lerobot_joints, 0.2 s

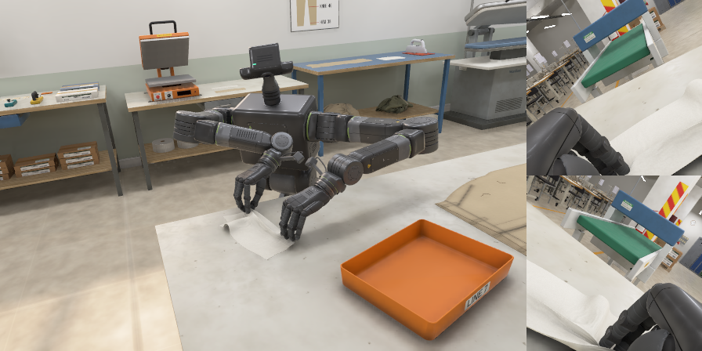R joints 116 -8 -99 99 -128 112 -51, 499 98 876, 39 -5 -92, 82 -43 37, 0, tips 15 38 125, 21 53 126, 3 53 125, -13 50 123, -28 49 109. L joints 122 70 -111 108 95 -26 8, 582 249 876, 25 -30 -92, -81 45 -37, 0, tips 14 -37 125, 21 -51 126, 4 -51 126, -13 -47 122, -27 -48 109. Torso joints 143. Camera 1380 584 1407, -83 -40 -39, -42 91 -6
{"right_j1.pos": 116.0, "right_j2.pos": -8.5, "right_j3.pos": -98.6, "right_j4.pos": 99.2, "right_j5.pos": -128.2, "right_j6.pos": 112.4, "right_j7.pos": -50.6, "right_grip.pos": 0, "right_thumb_x.pos": 14.9, "right_thumb_y.pos": 38.2, "right_thumb_z.pos": 124.8, "right_index_x.pos": 21.1, "right_index_y.pos": 52.8, "right_index_z.pos": 126.2, "right_middle_x.pos": 3.3, "right_middle_y.pos": 52.6, "right_middle_z.pos": 125.1, "right_ring_x.pos": -13.3, "right_ring_y.pos": 49.6, "right_ring_z.pos": 122.8, "right_little_x.pos": -28.0, "right_little_y.pos": 48.7, "right_little_z.pos": 109.5, "left_j1.pos": 121.6, "left_j2.pos": 70.4, "left_j3.pos": -110.8, "left_j4.pos": 107.8, "left_j5.pos": 95.2, "left_j6.pos": -25.7, "left_j7.pos": 8.3, "left_grip.pos": 0, "left_thumb_x.pos": 14.4, "left_thumb_y.pos": -36.5, "left_thumb_z.pos": 124.8, "left_index_x.pos": 21.0, "left_index_y.pos": -51.0, "left_index_z.pos": 125.8, "left_middle_x.pos": 4.2, "left_middle_y.pos": -51.2, "left_middle_z.pos": 125.9, "left_ring_x.pos": -12.8, "left_ring_y.pos": -46.9, "left_ring_z.pos": 121.8, "left_little_x.pos": -27.1, "left_little_y.pos": -48.4, "left_little_z.pos": 109.5, "t1.pos": 142.6}

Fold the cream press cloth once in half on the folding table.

{"right_j1.pos": 116.1, "right_j2.pos": -7.8, "right_j3.pos": -98.2, "right_j4.pos": 101.9, "right_j5.pos": -127.6, "right_j6.pos": 113.9, "right_j7.pos": -49.2, "right_grip.pos": 0, "right_thumb_x.pos": 19.1, "right_thumb_y.pos": 70.6, "right_thumb_z.pos": 109.2, "right_index_x.pos": 19.2, "right_index_y.pos": 33.1, "right_index_z.pos": 117.2, "right_middle_x.pos": 4.2, "right_middle_y.pos": 45.2, "right_middle_z.pos": 121.6, "right_ring_x.pos": -12.7, "right_ring_y.pos": 47.2, "right_ring_z.pos": 121.8, "right_little_x.pos": -28.0, "right_little_y.pos": 48.6, "right_little_z.pos": 109.5, "left_j1.pos": 122.2, "left_j2.pos": 71.9, "left_j3.pos": -111.1, "left_j4.pos": 110.8, "left_j5.pos": 91.6, "left_j6.pos": -25.9, "left_j7.pos": 12.0, "left_grip.pos": 0, "left_thumb_x.pos": 16.3, "left_thumb_y.pos": -53.7, "left_thumb_z.pos": 118.7, "left_index_x.pos": 20.0, "left_index_y.pos": -40.4, "left_index_z.pos": 121.7, "left_middle_x.pos": 4.4, "left_middle_y.pos": -44.8, "left_middle_z.pos": 122.9, "left_ring_x.pos": -12.8, "left_ring_y.pos": -47.6, "left_ring_z.pos": 121.7, "left_little_x.pos": -27.0, "left_little_y.pos": -48.4, "left_little_z.pos": 109.5, "t1.pos": 142.6}
